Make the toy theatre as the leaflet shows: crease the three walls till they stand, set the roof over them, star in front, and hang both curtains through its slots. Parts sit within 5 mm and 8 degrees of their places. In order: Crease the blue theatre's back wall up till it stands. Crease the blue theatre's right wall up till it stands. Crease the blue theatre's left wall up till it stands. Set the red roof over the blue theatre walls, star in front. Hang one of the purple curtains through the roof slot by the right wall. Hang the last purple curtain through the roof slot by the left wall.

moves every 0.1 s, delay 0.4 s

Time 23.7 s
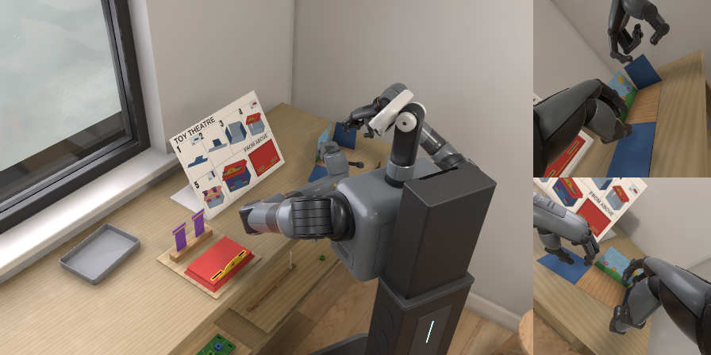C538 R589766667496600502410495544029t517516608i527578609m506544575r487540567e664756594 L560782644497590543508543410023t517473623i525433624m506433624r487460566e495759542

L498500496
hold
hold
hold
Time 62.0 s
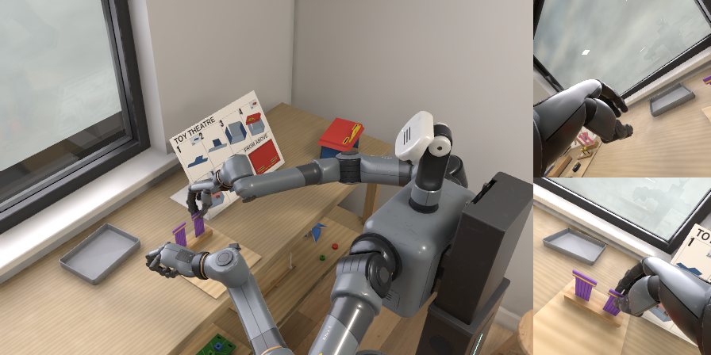C538 R451765557481597482420496560005t517535623i524557624m506557624r487540567e567735574 L437748482445581519577558473025t517474624i525433624m506433624r487460567e524733386

Rt503521491i499490496m500491495r500500497
Rt504530485i499487493m500488492
Rt504528486r500500497
Rt504528486i499484493m500486492r500500497
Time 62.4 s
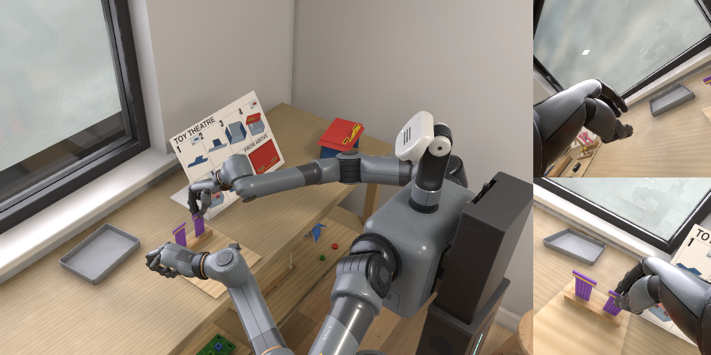C538 R451765557481597482420495560000t517537624i524554625m506553625r487540567e567735574 L437748482445581519577558473025t517474624i525433624m506433624r487460567e524733386

Rt504527487r500500497
Rr500500497
hold
R500499500r500501497
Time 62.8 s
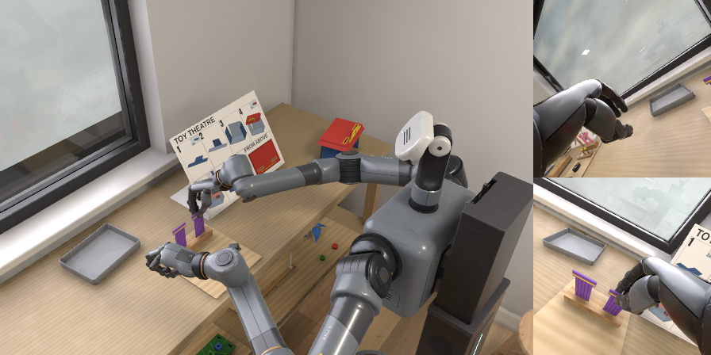C538 R451765557481597482420496560000t517540623i524554624m506553624r487540563e567735574 L437748482445581519577558473025t517474624i525433624m506433624r487460567e524733386

R500493500
R501486500
R501478500r500501499
R502473502
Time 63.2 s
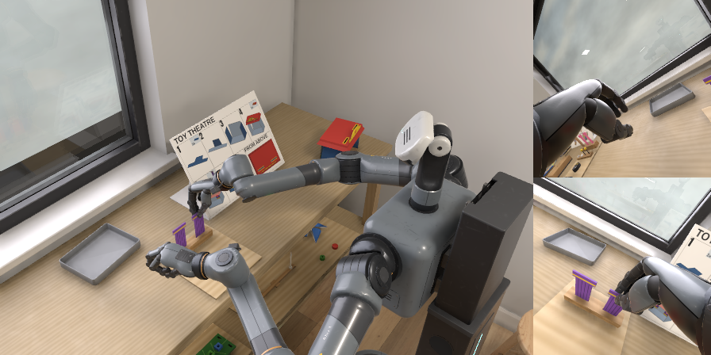C538 R451765557481597482420495560000t517540623i524554625m506553624r487541560e567735574 L437748482445581519577558473025t517474624i525433624m506433624r487460567e524733386

R510472510500499500500
R521474519
R531480529500499500500e525500530
R537486534500498500500e532503533
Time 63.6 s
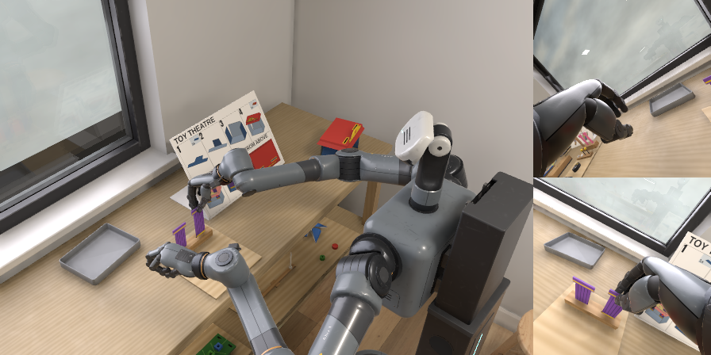C538 R451758557481597482420495560000t517540623i524554625m506553624r487542557e566733574 L437748482445581519577558473025t517474624i525433624m506433624r487460567e524733386

R540489537e535506531
R540489536499498499500e536505528
R540489537500498499500e538502526
R540488537500497499500
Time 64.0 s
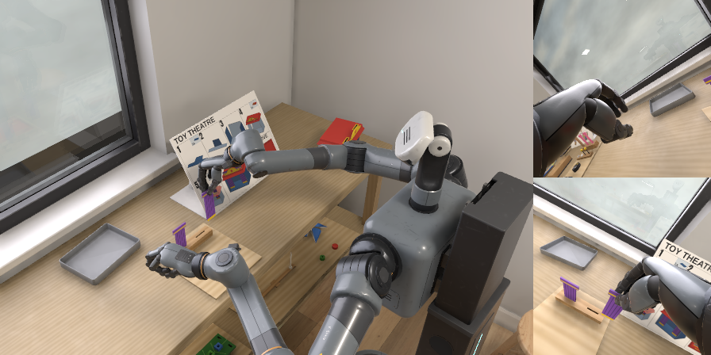C538 R461748566481597482419495559000t517540623i524554625m506553624r487542557e572731583 L437748482445581519577558473025t517474624i525433624m506433624r487460567e524733386

R540489537
R540489537500498500500
R540490537500498500500
R540490536500498499500
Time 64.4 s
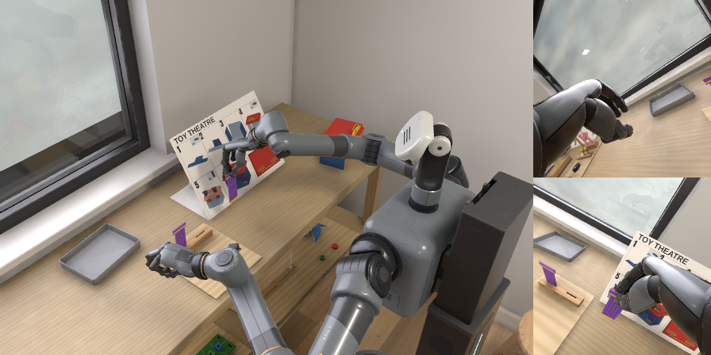C538 R478744582481597482418495557000t517540623i524554625m506553624r487542557e588733595 L437748482445581519577558473025t517474624i525433624m506433624r487460567e524733386

R540491537500498499500
R540491537
R540492537500498500500e538494506
R540493537500498500500e537493504
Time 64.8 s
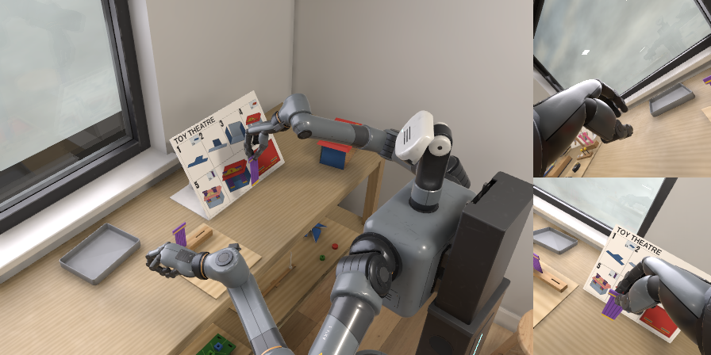C538 R495739597482596481416495554000t517540623i524554625m506553624r487542557e604734603 L437748482445581519577558473025t517474624i525433624m506433624r487460567e524733386

R540493537500498500500e535495501
R540494536500498499500e531493500
R540495536500498499500
R540496537
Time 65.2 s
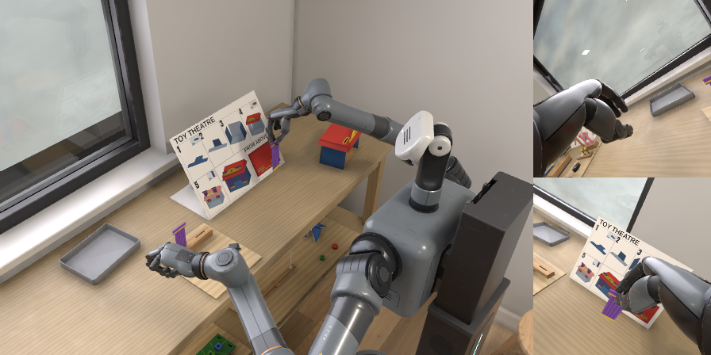C538 R513735613482597481415494552000t517540623i524554625m506553624r487542557e621733606 L437748482445581519577558473025t517474624i525433624m506433624r487460567e524733386

R540496538500499500500
R540497537500498500500
R540498537
R540499537500498499500
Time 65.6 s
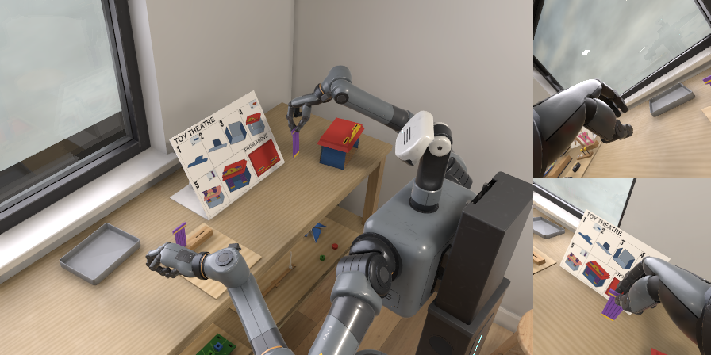C538 R530733629483597480413495549000t517540623i524554625m506553624r487542557e636730606 L437748482445581519577558473025t517474624i525433624m506433624r487460567e524733386

R540499537
R540499537500499500500
R541500537500499500500
R541500537500498500500
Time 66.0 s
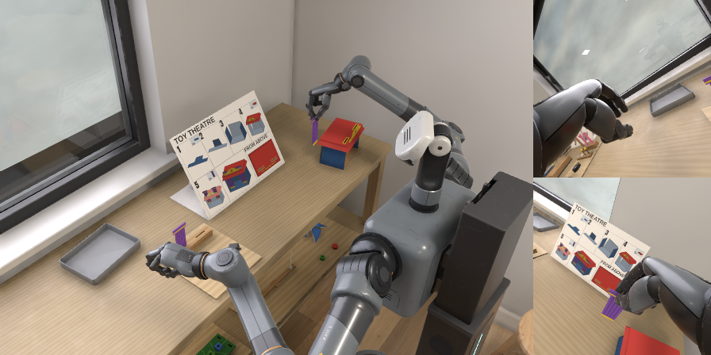C538 R547732645483596480412494547000t517540623i524554625m506553624r487542557e646728604 L437748482445581519577558473025t517474624i525433624m506433624r487460567e524733386

R540500537
R539500537500498500500
R540500537
R538501535501499499500
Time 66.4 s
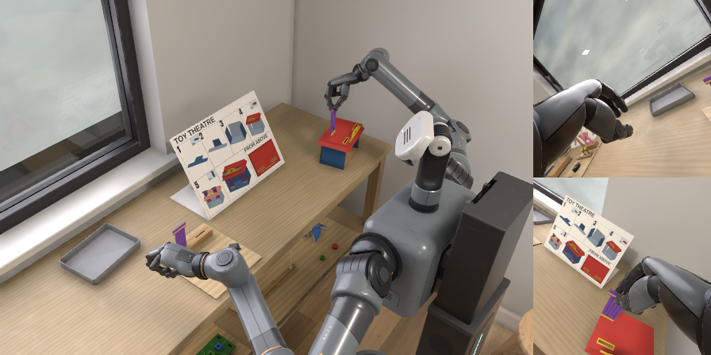C538 R565731661483596479411494545000t517540623i524554625m506553624r487542557e650726603 L437748482445581519577558473025t517474624i525433624m506433624r487460567e524733386

R527507525501499499500
R516512515
R507510506
hold
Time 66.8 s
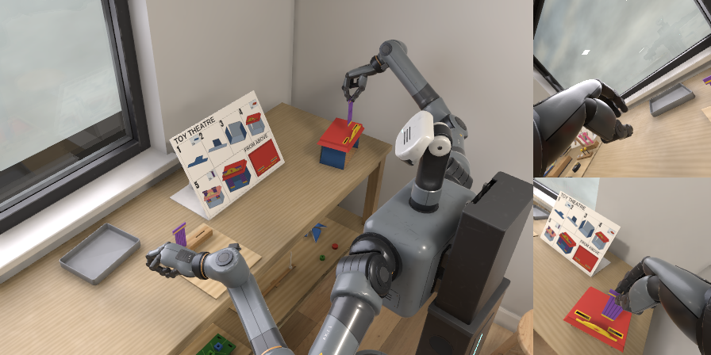C538 R582731677483596479410494543000t517540623i524554625m506553624r487542557e647723604 L437748482445581519577558473025t517474624i525433624m506433624r487460567e524733386

Rt505527487i499483492m500487493r500501499
hold
hold
R500503500500500501500
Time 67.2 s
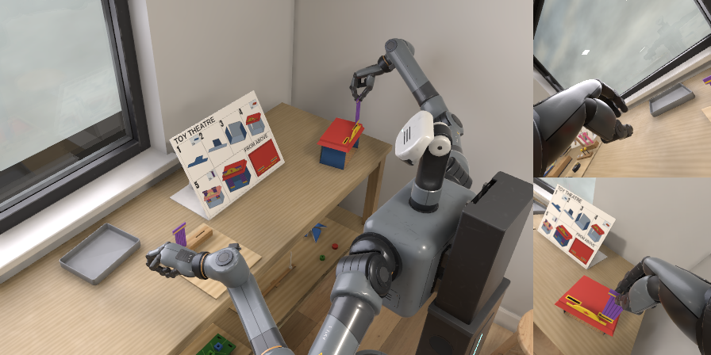C538 R589735683484596479410494542000t517540623i524554625m506553624r487542557e644721606 L437748482445581519577558473025t517474624i525433624m506433624r487460567e524733386

R501505500500500503500
R501506500500500504500
R501505500500500503500
R500505499
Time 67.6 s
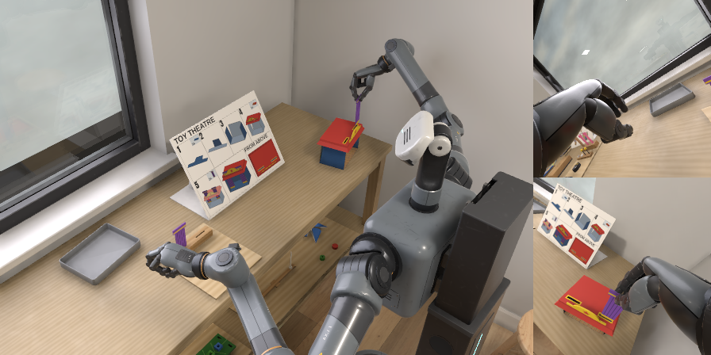C538 R589735683484597479410494542000t517540623i524554625m506553624r486543556e644721606 L437748482445581519577558473025t517474624i525433624m506433624r487460567e524733386

R500504499
R500504500
R500504500
R500505500
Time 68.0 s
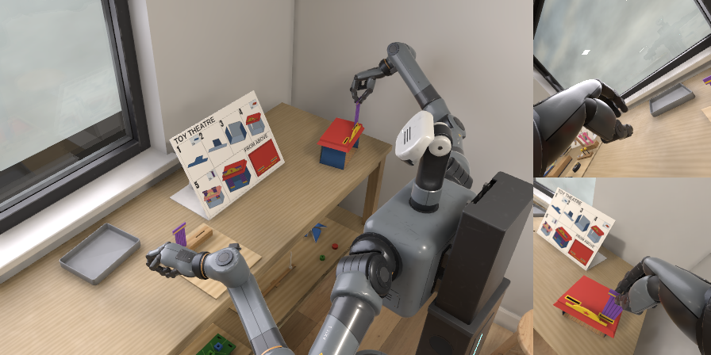C538 R589737683480596479410490542000t517540623i524554625m506553624r486543556e646723605 L437748482445581519577558473025t517474624i525433624m506433624r487460567e524733386

R500505500
R500505500
R500504500e503499499
hold
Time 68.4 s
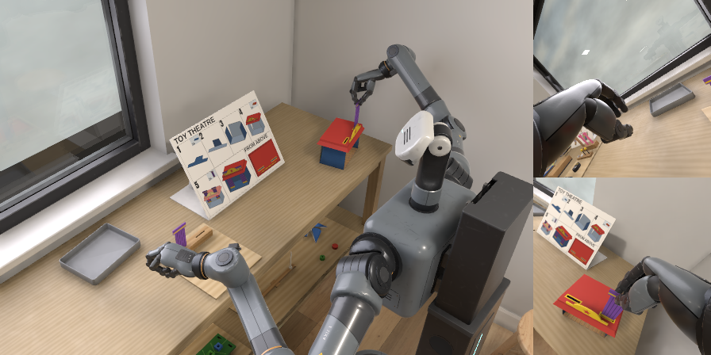C538 R589739683480596479410490542000t517540623i524554625m506553624r486543556e646724605 L437748482445581519577558473025t517474624i525433624m506433624r487460567e524733386

hold
hold
R500507500
R500515500
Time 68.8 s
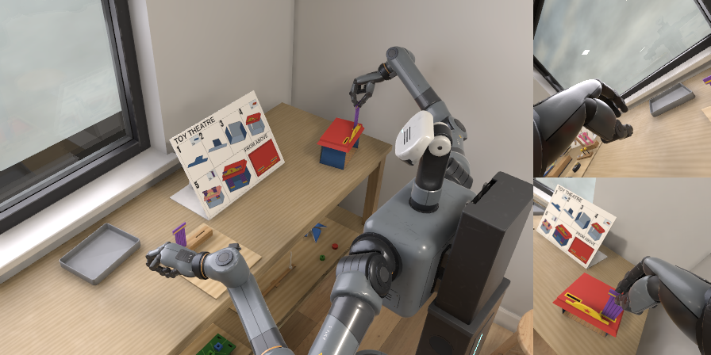C538 R589741683480596479410490542000t517540623i524554625m506553624r486543556e647725604 L437748482445581519577558473025t517474624i525433624m506433624r487460567e524733386

R500522500
R500527500
R500529500
R500527500
R500523500
